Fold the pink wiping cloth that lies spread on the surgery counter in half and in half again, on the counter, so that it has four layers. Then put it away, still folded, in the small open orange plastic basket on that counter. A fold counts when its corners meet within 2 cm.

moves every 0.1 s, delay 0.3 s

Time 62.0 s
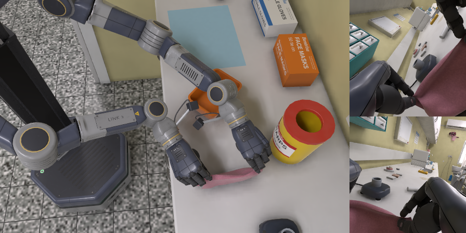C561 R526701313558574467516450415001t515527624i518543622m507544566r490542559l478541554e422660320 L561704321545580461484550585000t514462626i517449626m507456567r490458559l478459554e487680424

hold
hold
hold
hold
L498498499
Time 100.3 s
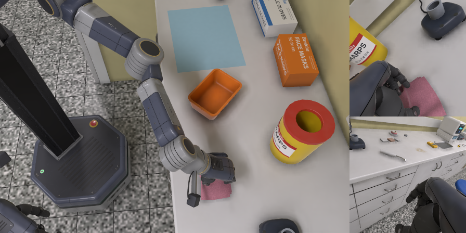C561 R431680280532593516564492423028t515517624i515577625m507544575r490540566l478539559e320645282 L534715314501600501400501493024t515481624i515426625m506457574r490460566l479461559e481664388

L499504502i500499500
hold
Lt501499500
hold
Lt501496500i500503500
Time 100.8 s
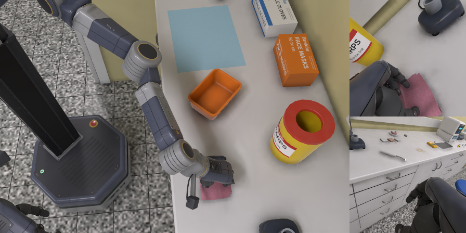C561 R431680280532593516564492423028t515517624i515577625m507544575r490540566l478539559e320645282 L534719314501600500400501493024t514481624i515427625m506457574r490460566l479461559e480666387

Lt500495500
Li500504500
Lt500496500
Lt500496500i500504500
hold
Lt501496500i501504500
Lt501496500i501504500
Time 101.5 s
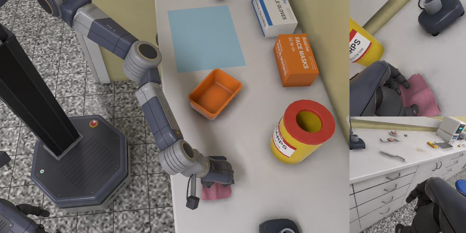C561 R431680280532593516564492423028t515517624i515577625m507544575r490540566l478539559e320645282 L534719314501600500400501493019t514477624i515428625m506457574r490460566l479461559e480666387

Lt501496500i500504500
Lt501496500i500504500
Lt501496500i500504500
Lt500496500i500505500
Lt500496500i500505500
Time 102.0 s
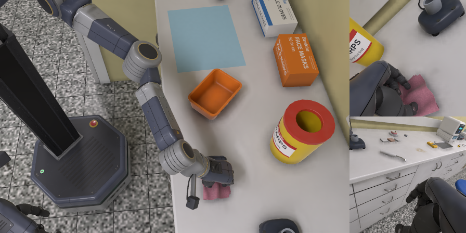C561 R431680280532593516564492423028t515517624i515577625m507544575r490540566l478539559e320645282 L534719314501600500400501493014t515472624i515431625m506457574r490460566l479461559e480666387

Lt500496500i500505500
Lt500496500i500506500
Lt500496500i501506500
Lt500495500i501507500
Lt500495500i501507500
